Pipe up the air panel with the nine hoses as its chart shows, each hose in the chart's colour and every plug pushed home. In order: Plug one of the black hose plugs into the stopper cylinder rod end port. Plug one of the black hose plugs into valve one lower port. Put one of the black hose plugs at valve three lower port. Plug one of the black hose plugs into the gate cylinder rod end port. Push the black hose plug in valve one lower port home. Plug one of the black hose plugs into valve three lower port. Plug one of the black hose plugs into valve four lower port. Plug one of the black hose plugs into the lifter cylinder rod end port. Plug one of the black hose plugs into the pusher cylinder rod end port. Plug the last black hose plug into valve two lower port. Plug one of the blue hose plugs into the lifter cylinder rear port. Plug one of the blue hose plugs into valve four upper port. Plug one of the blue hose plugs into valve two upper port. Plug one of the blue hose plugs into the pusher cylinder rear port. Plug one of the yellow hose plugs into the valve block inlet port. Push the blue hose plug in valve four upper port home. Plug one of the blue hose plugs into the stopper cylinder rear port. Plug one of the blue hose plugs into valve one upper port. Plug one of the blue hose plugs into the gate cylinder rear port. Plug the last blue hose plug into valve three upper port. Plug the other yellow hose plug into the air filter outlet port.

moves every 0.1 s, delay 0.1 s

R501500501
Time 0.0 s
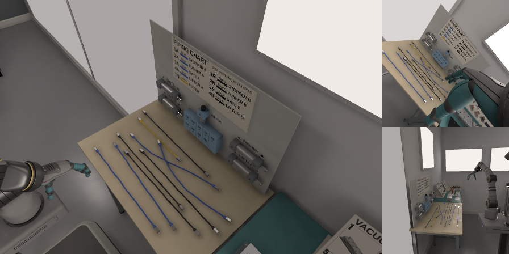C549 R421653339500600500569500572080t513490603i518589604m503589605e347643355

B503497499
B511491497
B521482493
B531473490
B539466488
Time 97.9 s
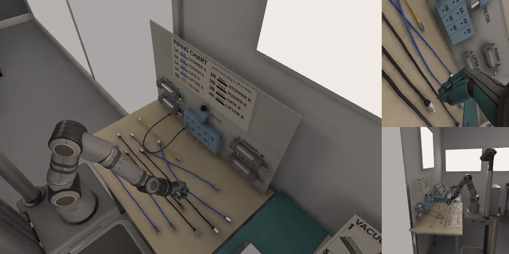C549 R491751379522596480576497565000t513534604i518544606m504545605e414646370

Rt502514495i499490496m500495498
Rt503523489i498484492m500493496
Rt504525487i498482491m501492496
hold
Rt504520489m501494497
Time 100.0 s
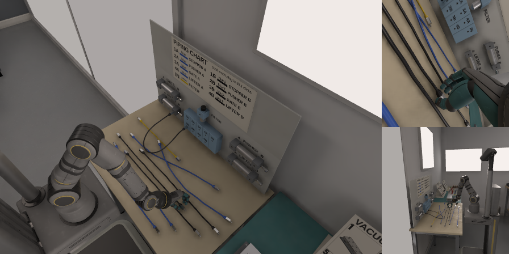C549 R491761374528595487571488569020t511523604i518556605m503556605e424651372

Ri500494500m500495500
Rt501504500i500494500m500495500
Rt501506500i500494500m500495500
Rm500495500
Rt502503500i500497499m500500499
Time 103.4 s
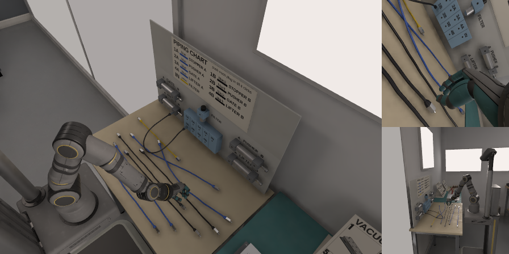C549 R492752378524597489571491570012t513527604i518552605m504551605e417647370

R502505492503498513500t500497500
R502506492503498513500i500501500
R502506492503497512500
R503506492502498512500
R502507493502498510500
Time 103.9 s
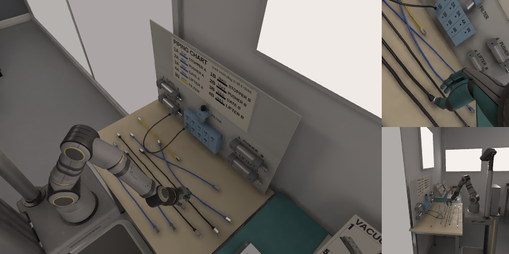C549 R492755375507600494569500572021t513523604i518556605m504556606e422649369

R501508495501498508500
R501509497501499505500
R501510498
R500510499
R500510500
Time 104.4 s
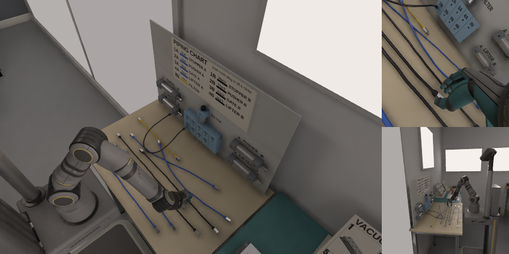C549 R492759373498600495568505573021t513522604i518556605m504556606e427653369

R500509500
R500508500
hold
hold
hold
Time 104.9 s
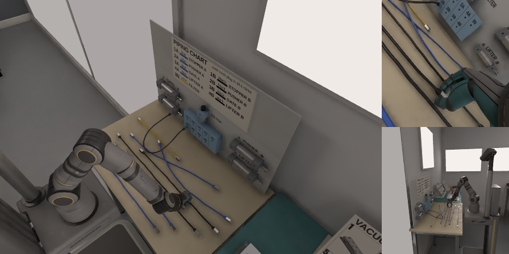C549 R492761373498600495568505573021t513522604i518556605m504556606e429654369

hold
Rt500505500i500496500m500494500
hold
Rt500505500i500495500m500494500
Ri500495500m500494500
Rt500499500i500495500m500499499
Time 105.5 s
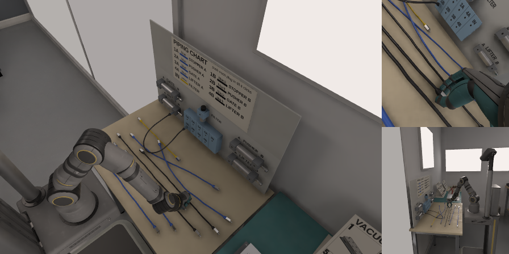C549 R492761373499600495568504573013t513526605i518552605m504551606e429654369

Ri500494500
Rt500506499i500497499m500497499
Rt501513497i499495498m500495499
Rt501517495i499493497m500494498
Ri499493497
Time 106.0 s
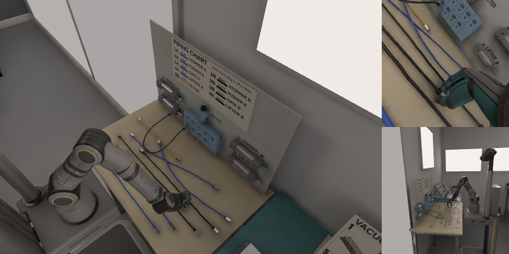C549 R492761373499600495568504573010t513527605i518550605m503549606e429654369

Rt501515495i499492497m500494497
hold
hold
hold
hold
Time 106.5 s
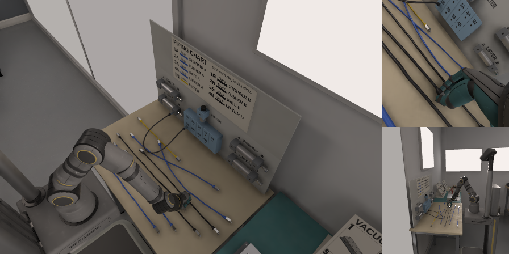C549 R492761373498600495568505573009t513528605i517550605m503549605e429654369

hold
R501499500
R501498500
R501495500
R500492501
R500490502499499498500t500514495i500492497m501494498
R500488505498497496500
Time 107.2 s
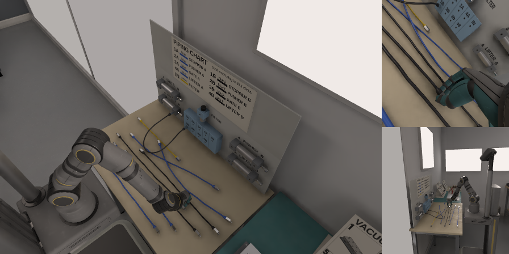C549 R492759373499600495568504574009t513528605i517550605m503548605e427653369

R500485508496495492500
R500483511495493490500
R500483512494493488500
R500486511495494490500
R500490508496495492500
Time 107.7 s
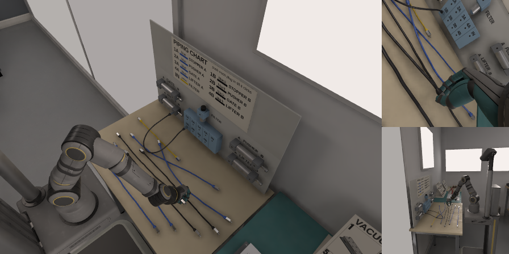C549 R493754376511599490562501578009t513528604i517549605m503548605e422650369

hold
R500497502
hold
hold
hold
R501498503499498500500
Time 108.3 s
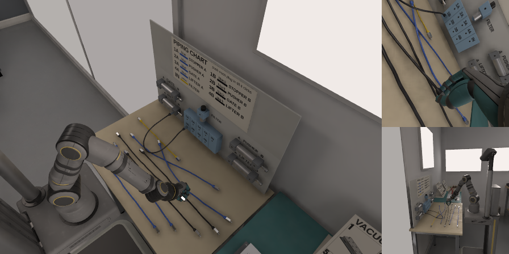C549 R493752378517598488560500580009t513528604i517549605m503548605e419648369

R501496507499496500500
R502492513497492499500
R502489520495488499500
R503486526494484498500
R504485530493481498500t499514495
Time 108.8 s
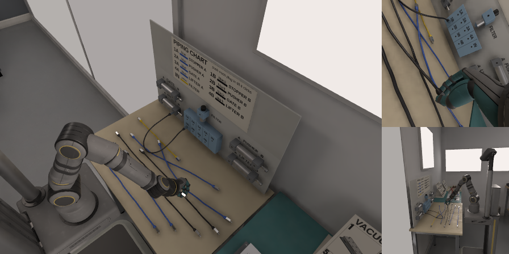C549 R493749382519597486552502585009t513528604i517549605m503548605e418648370

R504483532492479498500
R504482534492478498500
R503482534492478498500
R503482534492478498500
R503484533492478498500
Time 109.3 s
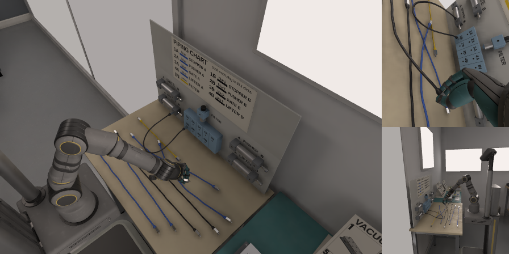C549 R494742397528594482522512597009t512528604i517549605m503549606e416647373

R503486533492478498500
R502491532492478498500
R502495531492479498500i500493498m500493497
R501498531492478498500
R501501531492478498500
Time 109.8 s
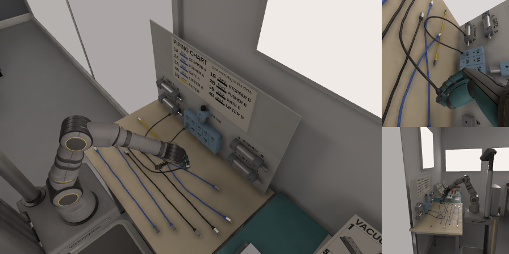C549 R495738408535592481496522598009t512528604i517549605m503549606e417648377

R502502530492478498500
R502503529492478498500
R502503530491478498500
R501503530492478497500
R501503530492479497500
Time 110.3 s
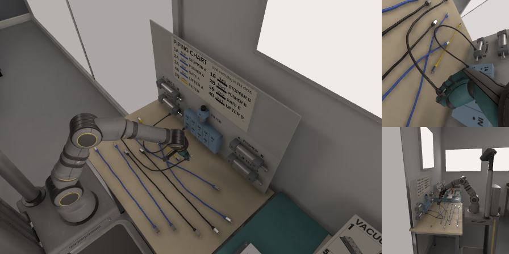C549 R496739420543588482468533589008t512528604i518549605m503548606e421652383

R501504530492479498500
R502506532492479498500
R504509535492479498500
R506512536493480498500
R507514537493482498500
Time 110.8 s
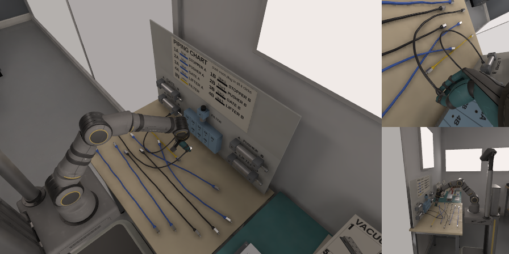C549 R497741433551585487445544571008t512528604i518549605m503548606e425657390

R508514534494485498500
R509513530496488498500e512527522
R510510523498492499500
R511508517499495499500
R511506512
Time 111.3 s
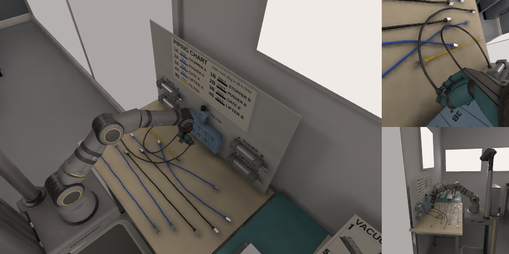C549 R500746446554583491434549557008t512528604i518549605m503548606e430668398

R510505509t501514496m501492496
R508503506
R505502504500500500500
R503501502
hold
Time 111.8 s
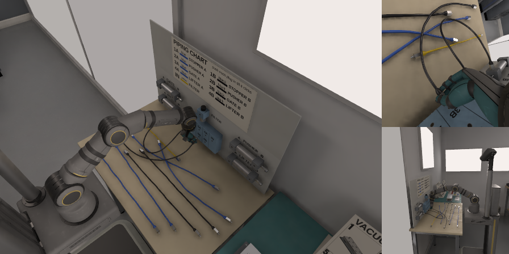C549 R503748449555583491434550556008t513527605i518549605m503548605e433673401

hold
hold
R501499501
R502499501t499513496i500494498m501493497
R503499502t499512496
R504499502
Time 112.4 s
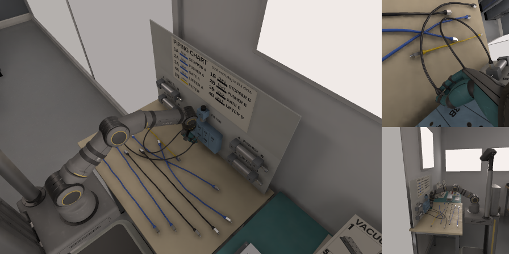C549 R504748450555583491434550556009t513527605i518549605m504548605e434674401

R504499503
R505499503i499495498
R504499503
R503499502
R502498502
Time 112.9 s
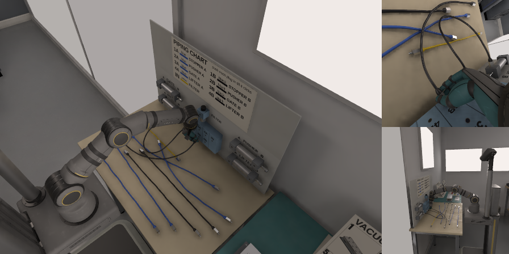C549 R506748451555583491434550556009t513527605i517550605m504548605e435677402

R501497502
R500496502
R500495502
R500494502
R500494503
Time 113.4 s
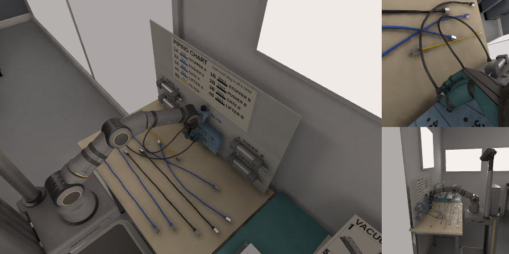C549 R505747451555583491434550556009t514528605i517550605m504548606e435677402

hold
R500496502
hold
hold
hold
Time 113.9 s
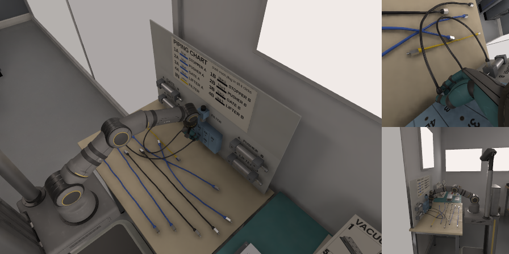C549 R505746452555583491434550556009t514528605i517550605m504549606e435677402

R501498501t499514495i500493497m500491495
Rt500522491i500487495m500489493
R502497502t501528487i499483493m500487492
R502497502m500487492
R503497502
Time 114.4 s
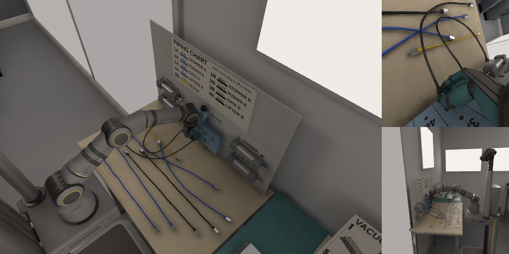C549 R505746452554583491434550556008t514529604i517549605m505548605e435677402

R504497502
R504497502
R505497502
hold
R505498502
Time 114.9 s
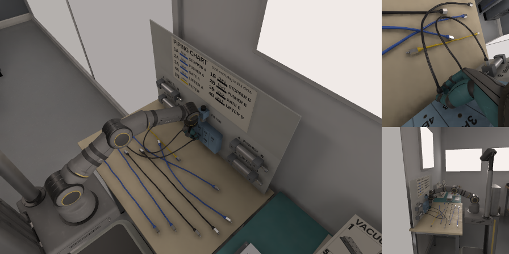C549 R506745452554583491433550556007t515529604i517550605m506549605e436678402

R506498502i500483493m498485492
R506498503
R506498503
R506498503
Rt497526488
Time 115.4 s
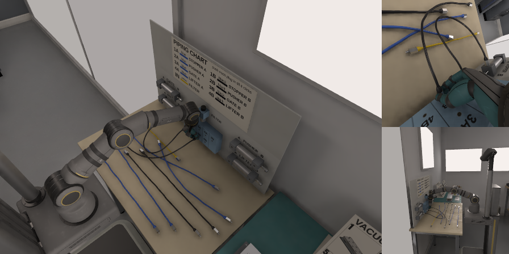C549 R506745453554584491433549556007t516529604i517550605m507549605e436680403

hold
hold
Rt497527487i499481492m498484491
R506499503t497529485i499481491m498483490
R507499503
Ri495483492m502487493
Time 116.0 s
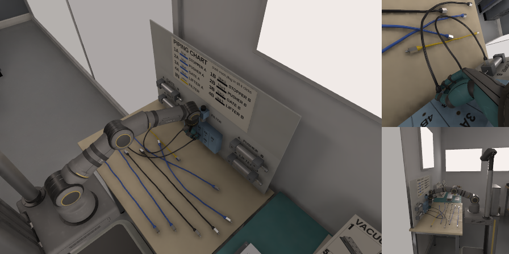C549 R507745453554584491433549556006t516529604i521550605m502547604e437680403

R507500503
R508501503
R507501502t496528486i501478490m499485492
hold
hold
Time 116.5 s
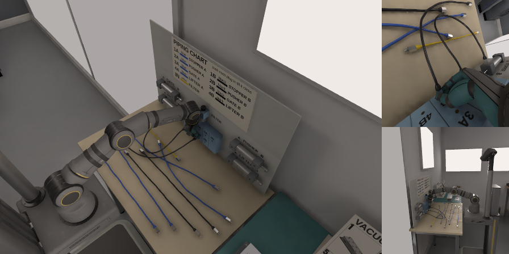C549 R507745454554583491433549556006t517530604i515550605m505548605e437682403

Rt495528486i499480491
hold
hold
Ri496483492m498484491
hold
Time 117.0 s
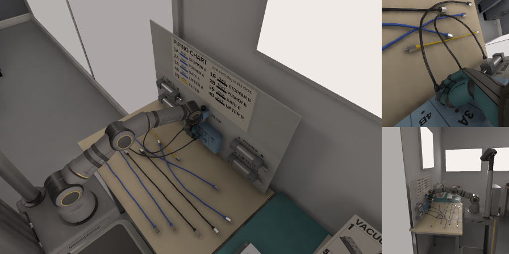C549 R507745454554583491433549556007t515530604i522550605m506549605e437682403

Rt495525488i496486494m498486492
Rt502525488i497482492m499490496
R505502502t502523490i498483493
R504502502t502521491i498484493m500491497
R502503501i497485493
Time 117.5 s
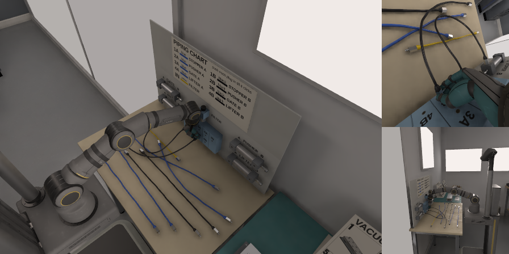C549 R507745453554584491433550556007t515530604i520550606m505549605e437682403

R501503501t500520491i496485494m499492497
R500503500t500520492i497486494
R499503500
R499503499m500493498
R498502498
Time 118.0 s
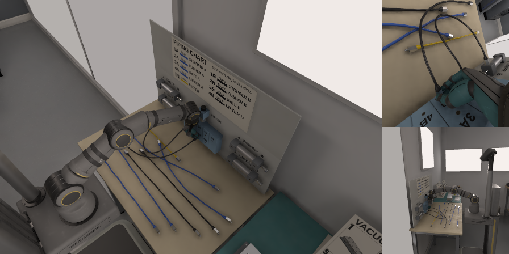C549 R507745453555583491434550556007t515529604i516550605m504547604e436679403

R498502497
R497502497t499520492m500495498
hold
hold
hold
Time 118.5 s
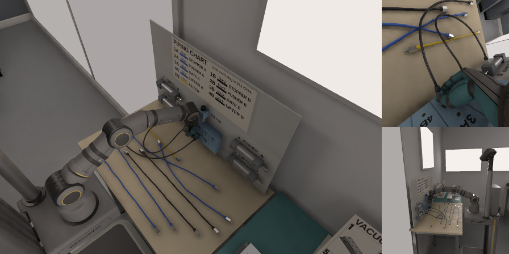C549 R506746453555583491434550556007t514529604i516550605m503547605e436678402

R498501498
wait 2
R499501499t500510497i501493498m500498499
R499500500t501500500i500499500m500499500
Rt500499500i500501500m500501500
R498500498t500499500i499502500m500502500
R498501497t500499499i500502499m500503500
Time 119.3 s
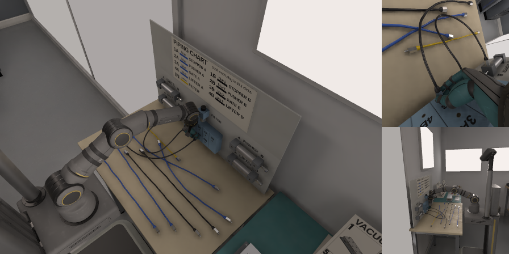C549 R506746453555583491434550556010t514526605i516551606m503547604e435678402

R497501496t500498499i500503499m500504500
R497501496t500498499i500502500m500504500
R496500496t500498500
R497500496t500499500m500503500
R497500496i501500500
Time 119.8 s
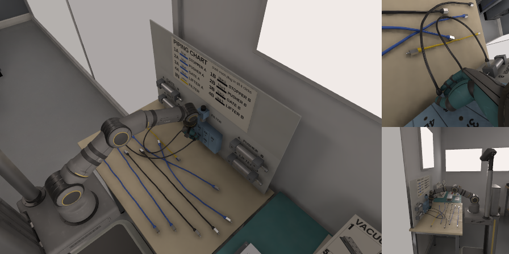C549 R505746452555583491434550556016t513524604i516554605m503552604e435676402

Rm500502501
Ri502500500
Rt499500501
hold
Rt499504500i500495500m500495500
Rt500506500
